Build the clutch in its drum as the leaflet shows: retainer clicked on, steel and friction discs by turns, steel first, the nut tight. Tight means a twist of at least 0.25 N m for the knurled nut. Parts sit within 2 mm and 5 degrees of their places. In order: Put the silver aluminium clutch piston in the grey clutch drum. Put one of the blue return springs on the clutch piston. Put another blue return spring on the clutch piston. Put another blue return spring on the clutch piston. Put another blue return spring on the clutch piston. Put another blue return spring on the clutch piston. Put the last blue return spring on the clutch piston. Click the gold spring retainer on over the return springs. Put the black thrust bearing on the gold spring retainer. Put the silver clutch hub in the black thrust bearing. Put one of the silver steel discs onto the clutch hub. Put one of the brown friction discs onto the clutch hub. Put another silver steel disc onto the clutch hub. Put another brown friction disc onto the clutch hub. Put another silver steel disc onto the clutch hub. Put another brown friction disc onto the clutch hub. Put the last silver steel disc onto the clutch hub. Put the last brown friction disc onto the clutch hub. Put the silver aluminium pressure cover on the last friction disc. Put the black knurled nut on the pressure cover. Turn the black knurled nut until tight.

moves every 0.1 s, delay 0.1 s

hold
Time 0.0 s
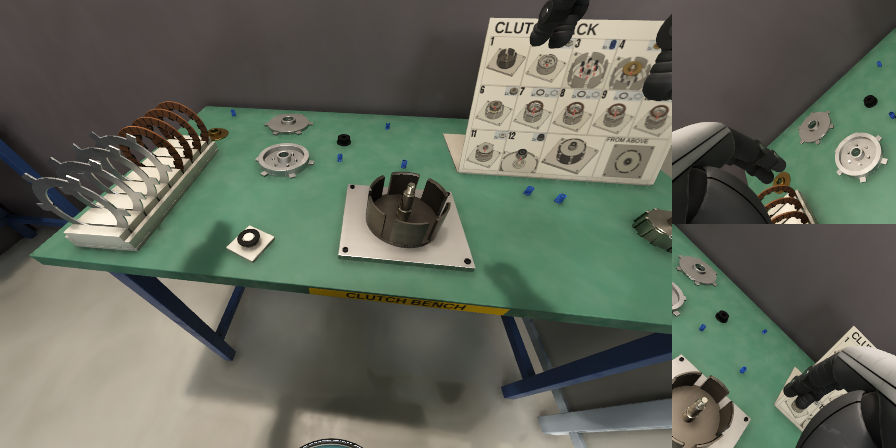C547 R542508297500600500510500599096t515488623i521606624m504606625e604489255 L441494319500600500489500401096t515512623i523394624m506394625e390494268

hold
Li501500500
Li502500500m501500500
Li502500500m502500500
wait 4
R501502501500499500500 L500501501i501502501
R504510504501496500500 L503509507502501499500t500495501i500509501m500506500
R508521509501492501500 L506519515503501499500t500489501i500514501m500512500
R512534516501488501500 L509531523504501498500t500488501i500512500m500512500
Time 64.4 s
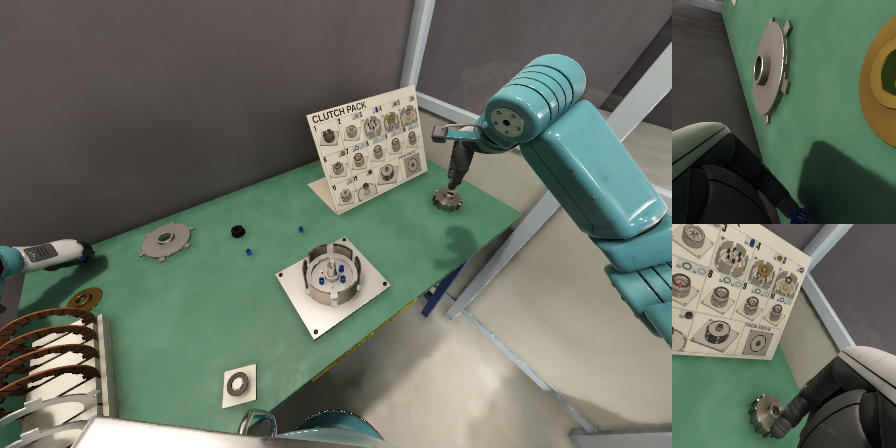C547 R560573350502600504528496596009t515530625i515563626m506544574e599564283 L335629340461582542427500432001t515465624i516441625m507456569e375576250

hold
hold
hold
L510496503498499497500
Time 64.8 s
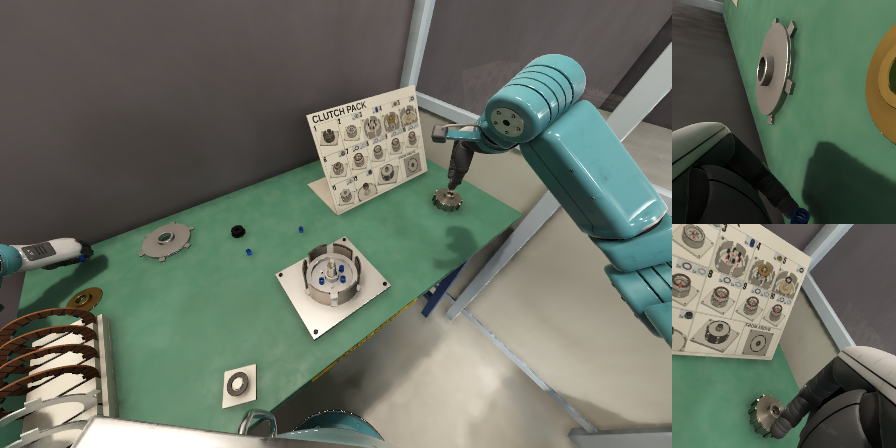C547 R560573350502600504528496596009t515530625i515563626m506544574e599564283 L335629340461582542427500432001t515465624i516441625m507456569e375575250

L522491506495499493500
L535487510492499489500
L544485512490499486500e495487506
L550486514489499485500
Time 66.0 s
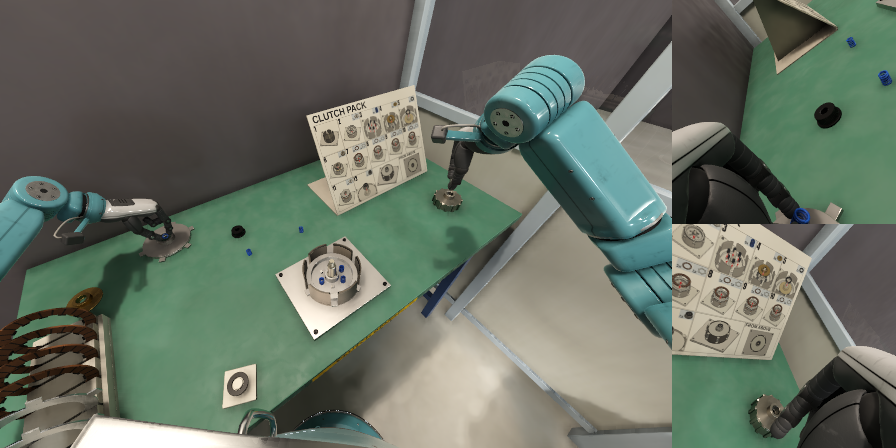C547 R560574350502600504528496596009t515530625i515563626m506544574e600564283 L390619353512599501436509424001t515465625i516441626m507456567e379573265

L552500511489496485500t500496499i500503499
L553501510489495485500t500495498i501504498m500500501
L553503510489495485500i501505498
L553505509489495485500i500504499
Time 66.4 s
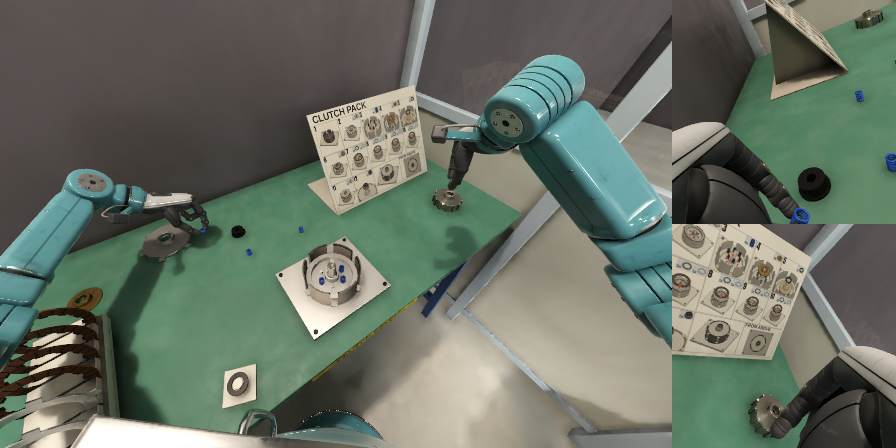C547 R560574350502600504528496596009t515530625i515563626m506544574e600564282 L413619357533593486443508418001t515464624i516441625m507456567e387578274

L553506508489494485500
L553509508489493485500t500496499
L551511507489493486500e522513509
L547513506490493486500
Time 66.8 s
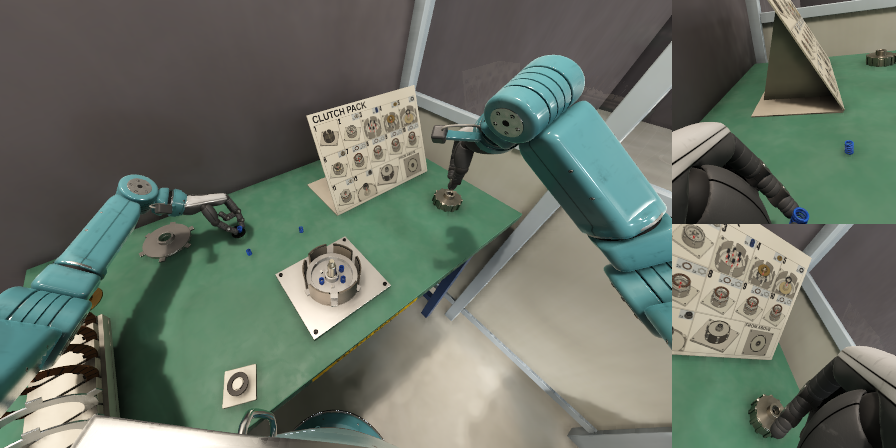C547 R560574350502600504528496596009t515530625i515563626m506544574e599564283 L436621360554581475451505413001t514464624i516441626m507456568e397583280

L541514504491492486500
L532515503491492486500
L523516502492492487500
L513516501494494490500
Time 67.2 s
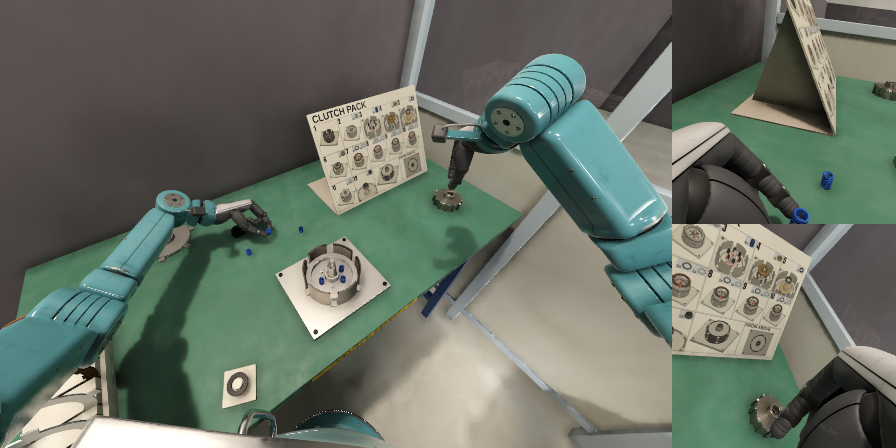C547 R560573350502600504528496596009t515530625i515563626m506544574e599564283 L453626361571564472462501408001t514464624i516441626m507456568e406588282

L506516500497496494500
L501512500
L501509500
hold
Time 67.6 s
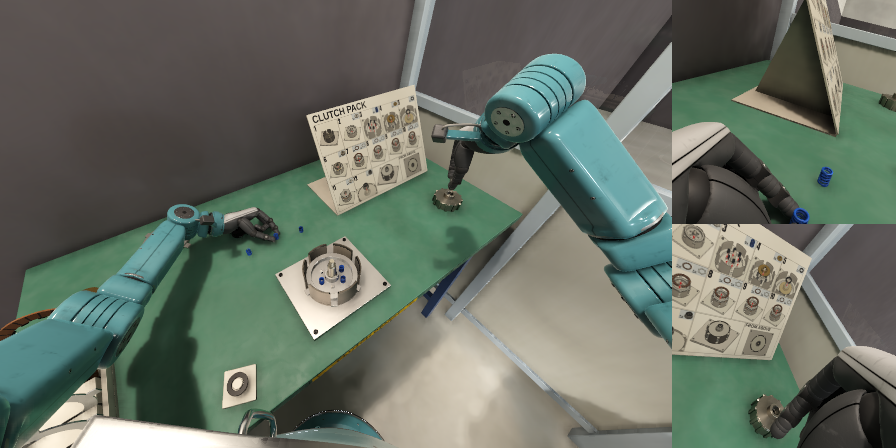C547 R560573350502600504528496596009t515530625i515563626m506544574e599564283 L456632361577557473466500406001t514464624i516441626m507456568e411591282

hold
L500501500
hold
hold
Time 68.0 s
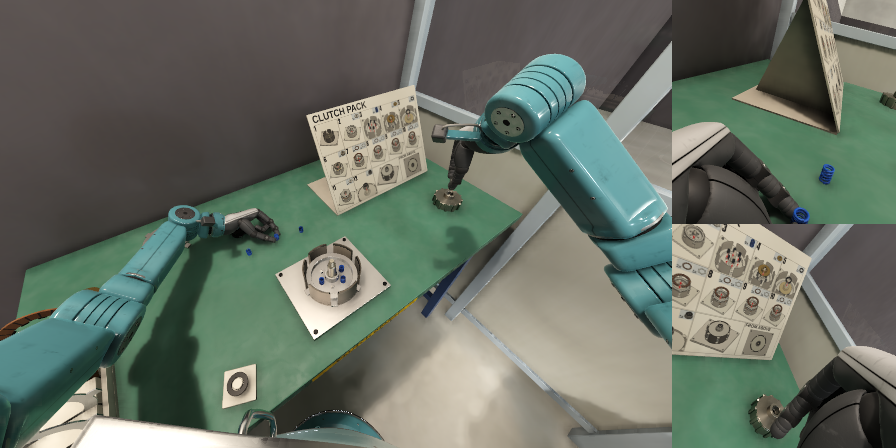C547 R560573350502600504528496596009t515530625i515563626m506544574e599564283 L456632361577558473466500406001t515464624i516441626m507456568e411591283

Lt500498499i500502499
Lt499500500i500499500
Lt500501500
Lt500502500i500498500
Lt500503500i500498500
